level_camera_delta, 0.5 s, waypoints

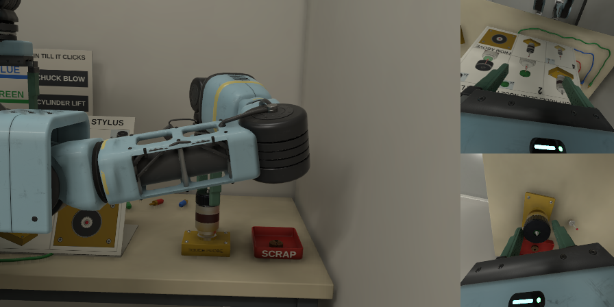R -36 271 966, 0 100 0, -41 0 91, 58. L -444 93 944, 0 100 0, -100 0 0, 110. Base. Camera 1289, 1 18 98, 100 -4 0

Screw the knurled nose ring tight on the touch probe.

R500500500499369500499 L500500500 B500500500
